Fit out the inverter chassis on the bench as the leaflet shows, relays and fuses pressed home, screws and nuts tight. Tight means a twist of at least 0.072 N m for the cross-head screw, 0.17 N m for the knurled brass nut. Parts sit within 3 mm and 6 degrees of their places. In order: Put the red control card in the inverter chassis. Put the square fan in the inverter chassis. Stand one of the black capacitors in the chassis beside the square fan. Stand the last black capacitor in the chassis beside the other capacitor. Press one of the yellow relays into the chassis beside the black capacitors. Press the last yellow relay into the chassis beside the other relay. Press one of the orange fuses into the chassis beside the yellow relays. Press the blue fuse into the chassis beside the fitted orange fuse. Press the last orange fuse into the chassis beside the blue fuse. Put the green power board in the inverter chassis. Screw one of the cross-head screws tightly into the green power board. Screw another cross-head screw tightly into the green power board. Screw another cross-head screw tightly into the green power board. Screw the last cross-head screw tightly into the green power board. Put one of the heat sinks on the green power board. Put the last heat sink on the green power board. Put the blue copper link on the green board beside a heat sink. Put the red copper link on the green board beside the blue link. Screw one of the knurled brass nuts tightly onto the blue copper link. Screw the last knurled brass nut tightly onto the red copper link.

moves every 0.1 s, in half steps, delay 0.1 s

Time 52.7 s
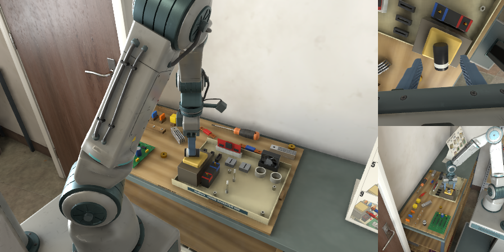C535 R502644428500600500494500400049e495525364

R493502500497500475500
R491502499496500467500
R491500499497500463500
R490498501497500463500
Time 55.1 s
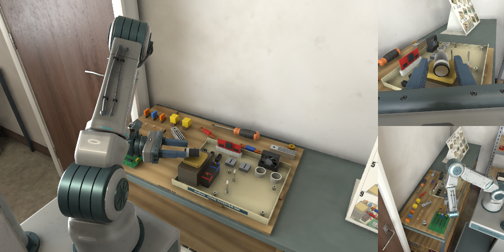C535 R498646428599505491491499400043e463559433

Re485508505
hold
hold
hold
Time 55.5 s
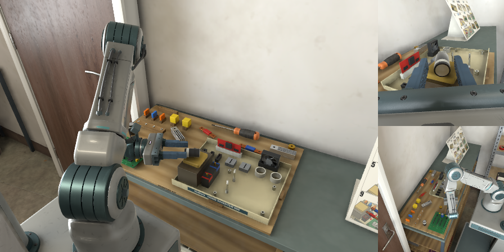C535 R498647429600500491491500400043e458561435

R508508498e495504504
R514514499e491508506
R514514499e490508505
R510510499e486506503
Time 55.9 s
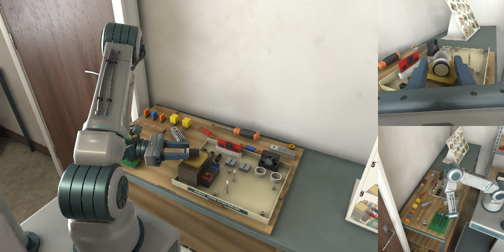C535 R500648428600500491491499400043e457563436

R505504499
hold
hold
R500500500500500500460
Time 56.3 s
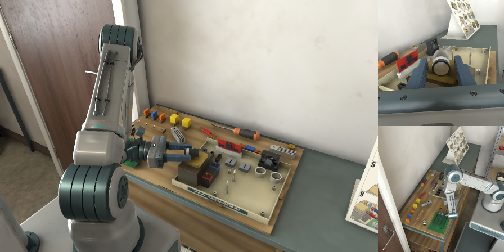C535 R501649428600500491491500400043e456563436

R500500500500500500460
R500500500500500500469
hold
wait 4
R500480500
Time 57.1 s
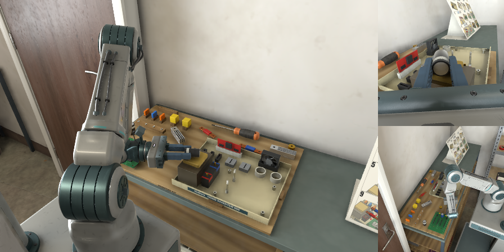C535 R501649428600500491491499400026e456563436

R502462501501500503500
R504462498502500513500
R507474497501500522500
R508486498503500530500
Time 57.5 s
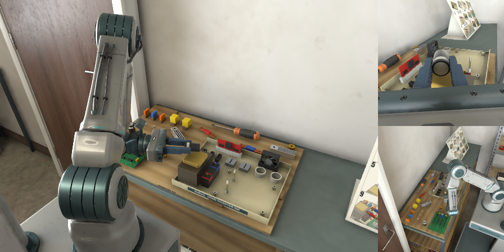C535 R501643428599506491491500400026e457555431

R507496500503500534500
R505498499503500537500
R504498498503500537500
R504498498503500537500
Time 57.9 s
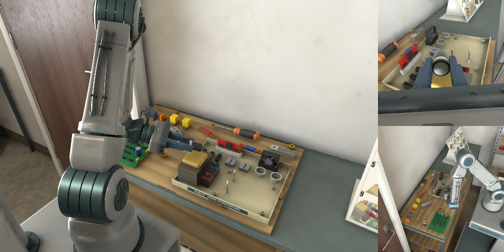C535 R503642428595531492491500400026e462541418

R504498498502500539500
R503498499502500539500
R503498499503500537500
R503498499503500537500
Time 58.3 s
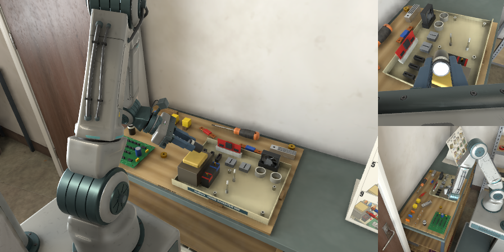C535 R504642428582556493492499400026e466529402

R503496499503500537500
R503496499503500537500
R502494501503500537500
R500494500501500536500
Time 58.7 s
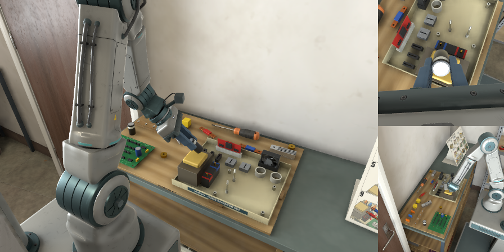C535 R504641427564577494492499400026e467521387

R501494498501500536500
R501494498503500537500
R502494501503500537500
R500494500503500537500
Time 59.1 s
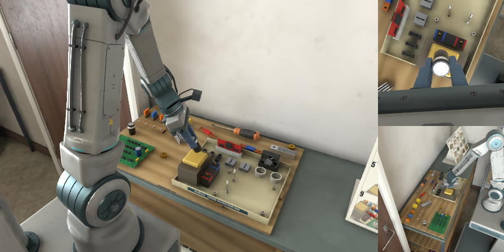C535 R504640427537593496492499400026e468518375

R500492500503500537500
R498492499503500537500
R498492499503500534500
R499494502502500527500
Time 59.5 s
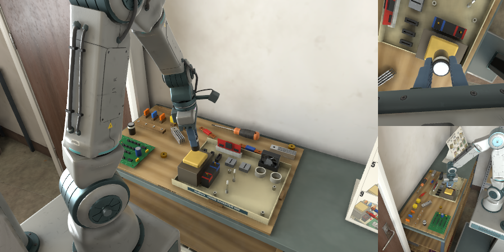C535 R504638427515599498492499400026e471518372

R499496502502500520500
R499496502502500513500
R500496500500500507500
R500498500500498504500
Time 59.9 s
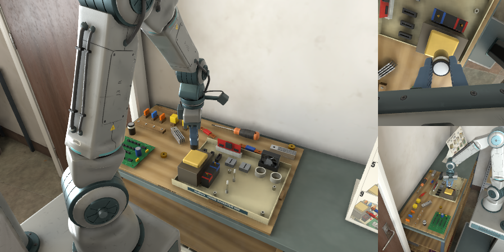C535 R504637428501600500492500400026e475518370

hold
hold
hold
R516494496500512500500
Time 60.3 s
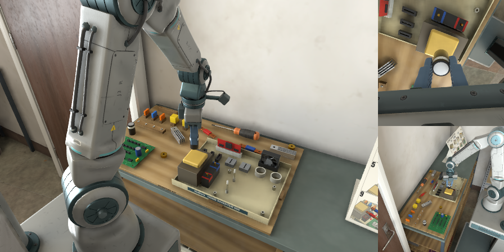C535 R504637428500600499492499400026e476518370

R539490493500524500500
R566490488500536500500
R585492486500546500500
R596494484500560500500
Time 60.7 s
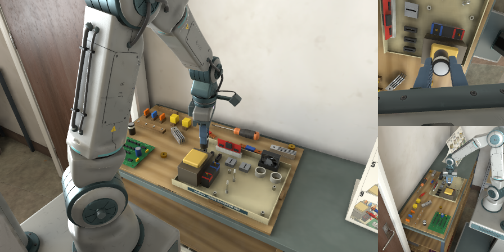C535 R514636426500600500472499404026e478519370

R601496484498572499500
R604498484498574499500
R606498483498570499500
R605498482498570499500
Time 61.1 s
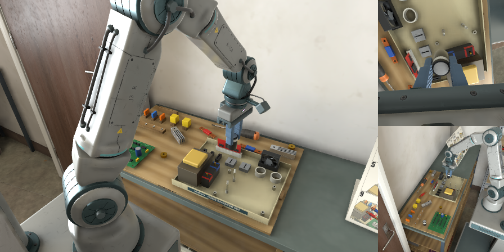C535 R536635422499600499428499430026e487522372

R601502484498570499500
R597518487498576499500
R594536487498582499500
R579558490498586499500
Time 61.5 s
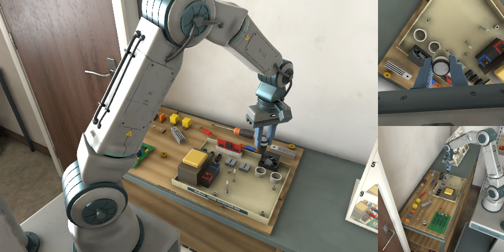C535 R560639418498600498401498487026e501531377

R560572494499584497500
R537576497498574496500
R520572498499560497500
R505558499499540497500
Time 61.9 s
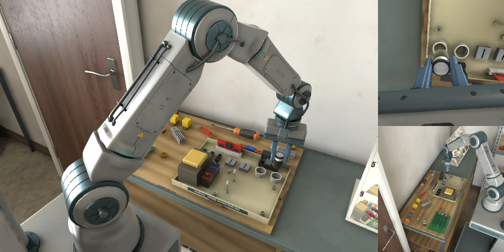C535 R569654417498600498409499541026e510541385

R498540499498522499500
R497520501500510500500
hold
hold
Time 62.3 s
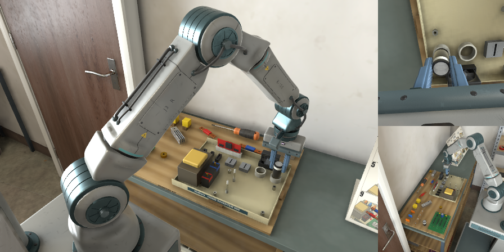C535 R569660417498600498414500551026e511543387

hold
R499502502500498500500
R499504502
R499506502
R500504500501500498500
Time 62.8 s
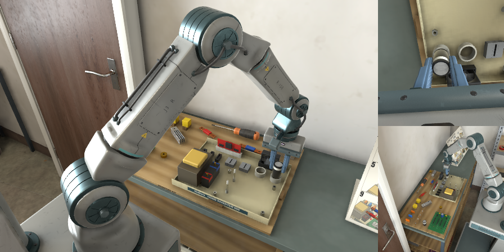C535 R569660418498600498414500550026e512543387

R502504501
hold
R500504500
R500506500
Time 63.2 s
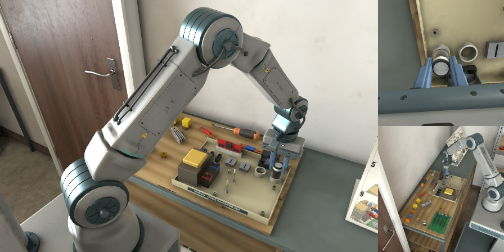C535 R569661418499600498414500550026e512544388

hold
hold
hold
R500506500
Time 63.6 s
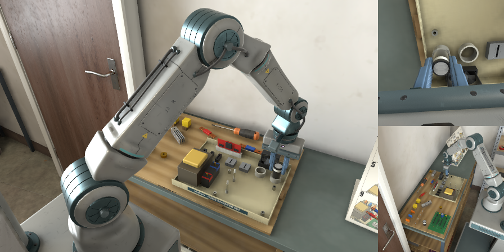C535 R569662418499600498414500550026e512544388

R500514500
R500518500
R500516500
hold
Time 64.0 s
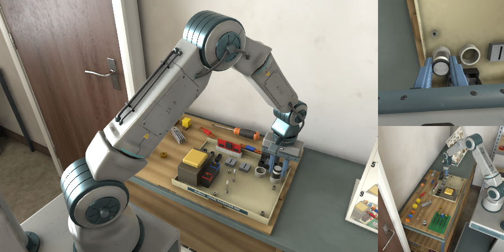C535 R569665418499600498414500550026e513545388

hold
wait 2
R500502500500500500514
R500502500500500500511
hold
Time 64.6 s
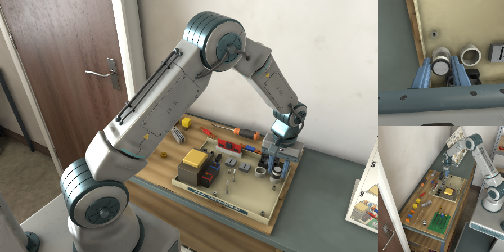C535 R569666418499600498414500550039e514546388

hold
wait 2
R500478500
R496454502
R479434511
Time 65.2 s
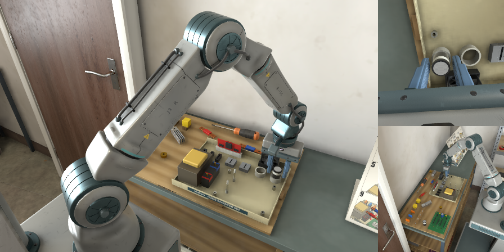C535 R569664418499600498414500550037e513545388

R456430522500500500504
R433446534500502500500
R416470542
R405488548500502500500
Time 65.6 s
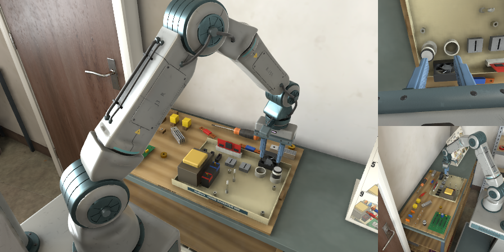C535 R560651422499600499414500551041e503536387

R403494551
R403496551500502500500
R403500551
R405500552499502502500
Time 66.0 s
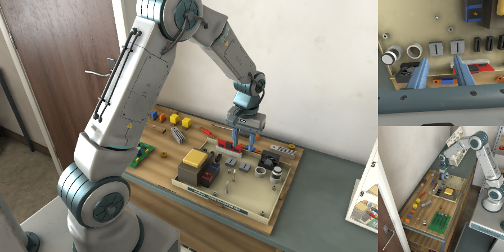C535 R540649433500600499415501552041e492531390

R408496552
R406496551502502501500
R404500549
R406500551
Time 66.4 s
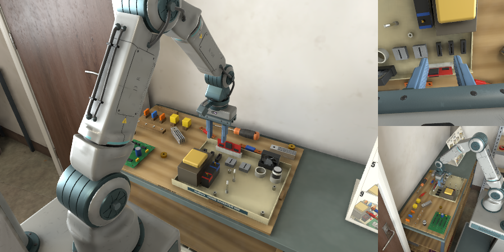C535 R519649444499600499415500553041e482529394

R406500551500502500500
R407500549
R405502548502502501500
R404502549
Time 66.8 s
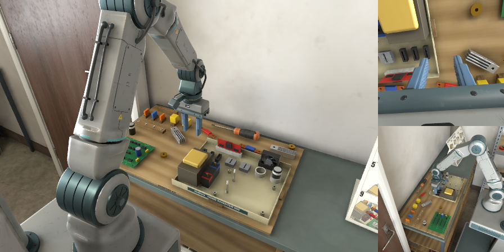C535 R496649457500600499416500554041e471529400

R403502551500502500500
R405498552
R405496552
R406498551502502501500
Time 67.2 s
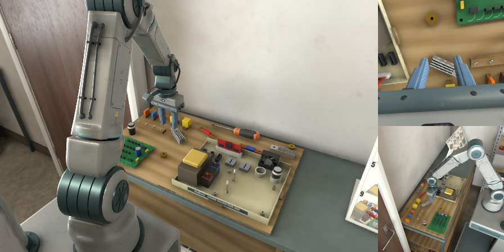C535 R478649466500600499417500555041e465530404

R404502549
R404510549502502501500
R407518553
R414528548500502500500
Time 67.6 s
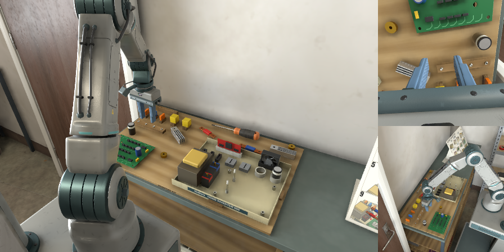C535 R458649477500600500417500556041e456534411

R427534540
R451532526
R472524516
R489512507
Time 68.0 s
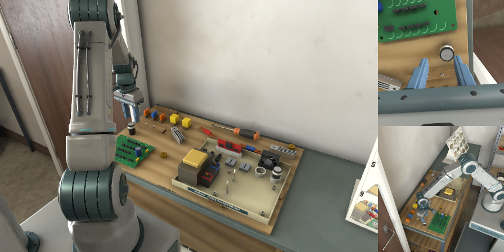C535 R441657487500600499418500557041e448542420

hold
hold
hold
hold
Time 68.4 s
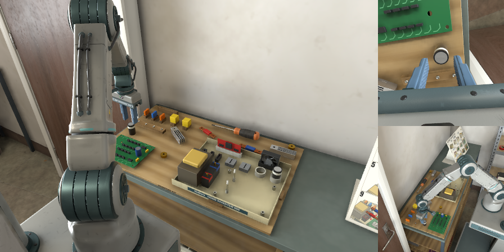C535 R441658487500600500418500557041e448542420

R500512500
R500526500503500499500
R500534500
R501534498500500500500
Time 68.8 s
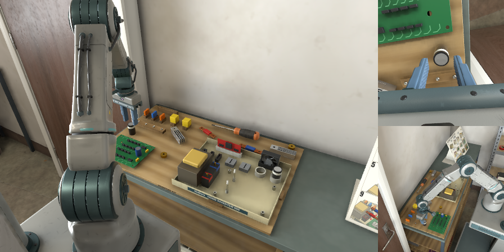C535 R441661487500600501418499557041e447544422

R501528498
R500520500
hold
R500502500
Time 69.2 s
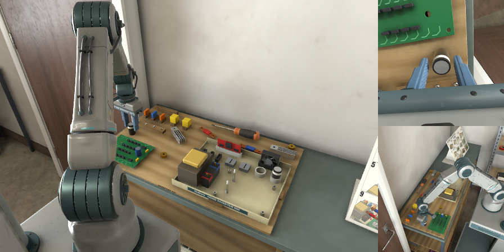C535 R441666487500600500418500557041e447546424

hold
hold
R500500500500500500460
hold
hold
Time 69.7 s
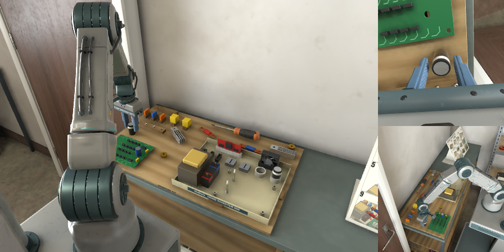C535 R441667487500600501418500557030e447546424

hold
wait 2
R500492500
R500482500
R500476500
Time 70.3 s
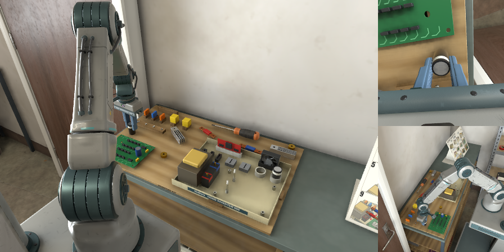C535 R440665487500600500418500557026e447545423

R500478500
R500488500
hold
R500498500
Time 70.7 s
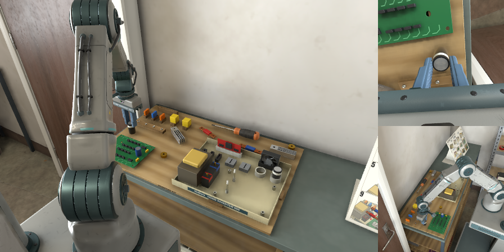C535 R440662487500600500418500557026e447544422

hold
R503498499
R517490492
R536482482
R562476467
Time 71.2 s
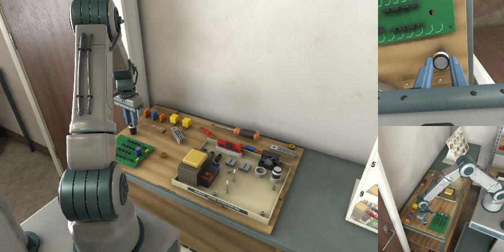C535 R443661486500600501418499557026e448543421

R580478457500498500500
R588484451
R591490450
R593494451498498499500
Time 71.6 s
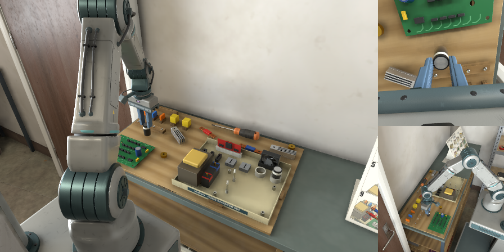C535 R460657477500600501417499556026e456537415

R595498452
R595500452500498500500
R597498452500498500500
R600498451500498500500
